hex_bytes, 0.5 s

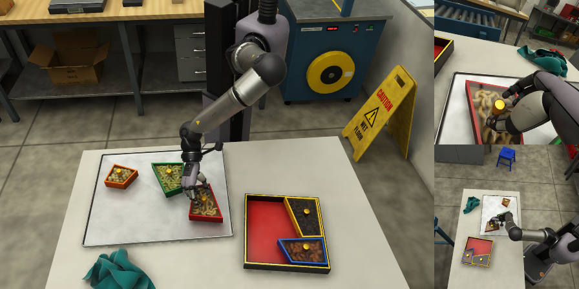R -44 838 584, 42 87 -24, -49 0 -87, 23, tips 13 15 105, 12 63 105, 6 37 62, -9 34 55. Base. Camera 894, 0 72 69, 100 0 0

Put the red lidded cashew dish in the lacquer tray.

7F8804823800800800DFE80284D80180A7A4801800800800800800800800800800
